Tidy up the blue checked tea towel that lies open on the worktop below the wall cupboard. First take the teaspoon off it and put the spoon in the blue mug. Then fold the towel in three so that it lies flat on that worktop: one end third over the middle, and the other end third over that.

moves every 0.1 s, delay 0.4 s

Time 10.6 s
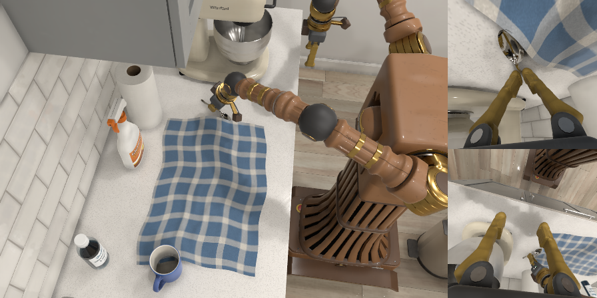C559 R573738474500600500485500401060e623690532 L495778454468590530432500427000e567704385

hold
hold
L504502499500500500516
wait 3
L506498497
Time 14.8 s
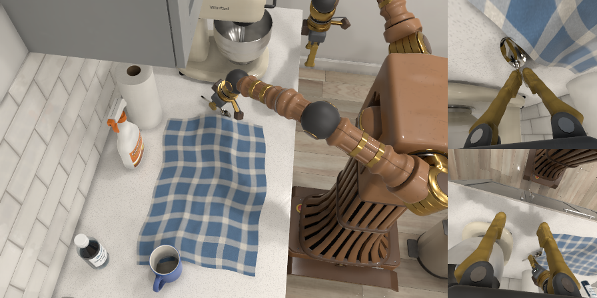C559 R573738474500600500485500401060e623690532 L496775453468590530433500426004e567700385

L504490498
L504493498
hold
hold
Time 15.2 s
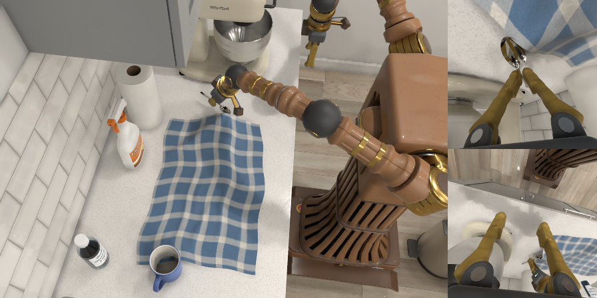C559 R573738474500600500485500401060e623690532 L495770454468590530433500426004e568699385

hold
hold
hold
hold
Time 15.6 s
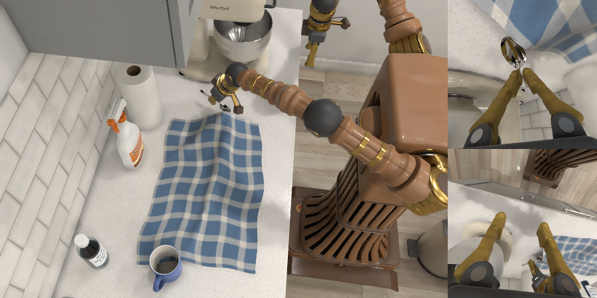C559 R573738474500600500485500401060e623690532 L495769454468590530432500426004e568698385

Le491527503
Le488530499
Le486533496
L503499498500500500500e486534496
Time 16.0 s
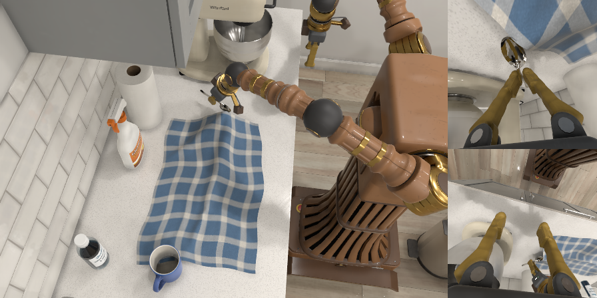C559 R573738474500600500485500401060e623690532 L495769454468590530432500426004e568698385

Le486535497
Le488535498
Le490535499
L504498498501500501500
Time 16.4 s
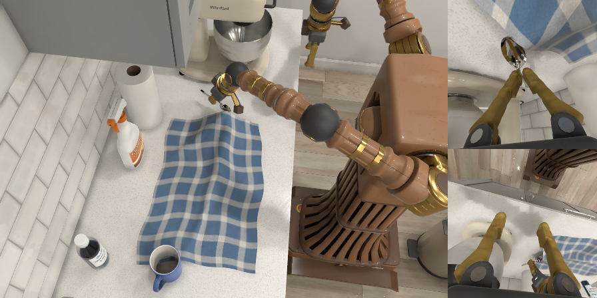C559 R573738474500600500485500401060e623690532 L495769454468590530432500426004e567700383

L504497498502500502500
L503495500503500504500
L503494501504500506500
L502492501506500507500
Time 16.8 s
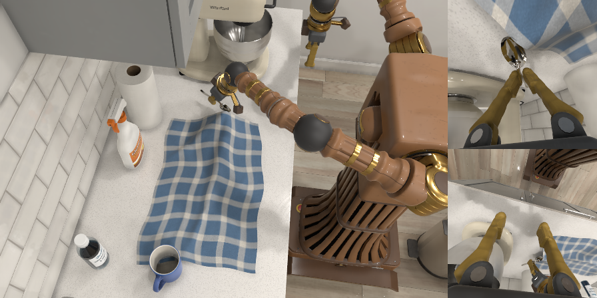C559 R573738474500600500485500401060e623689532 L495769454468590530432500426004e563705378

L503492501507500508500
L503491501508500508500
L503491501508500508500e496506494
L503491501508500509500e496506494
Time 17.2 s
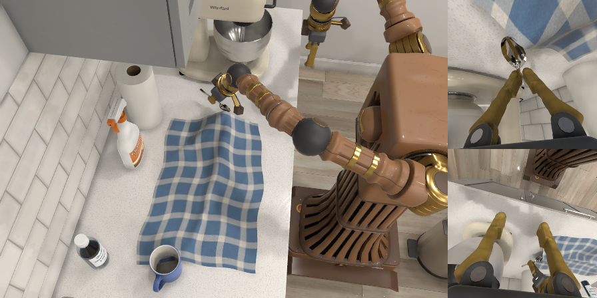C559 R573738474500600500485500401060e623690532 L495768454464588533432500426004e562705376

L503491501508500509500
L504491501507500509500
L505491501507500509500
L505491501507500509500e499503500
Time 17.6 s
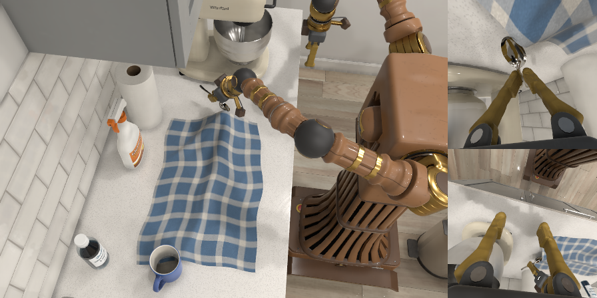C559 R573738474500600500485500401060e623690532 L495765455457581540432500426004e562700371

L506492501508500508500e498505499
L505492501508500508500e497506499
L506493500508500508500
L506494499507500508500
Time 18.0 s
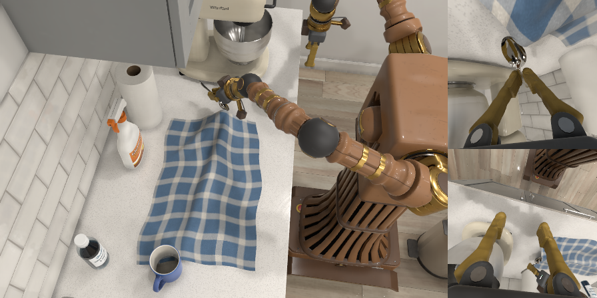C559 R573738474500600500485500401060e623690532 L495763455449572546433500426004e563695369

L507494500507500508500e495509499
L506495500507500507500e492514496
L506495501507500507500e491518495
L504496500505500506500e490520495
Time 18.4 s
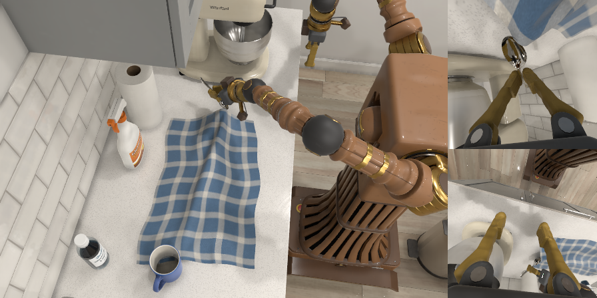C559 R573738474500600500485500401060e623690532 L495760456443563552432500426004e565691368

L503496500504500505500e492519498
hold
hold
L503500499
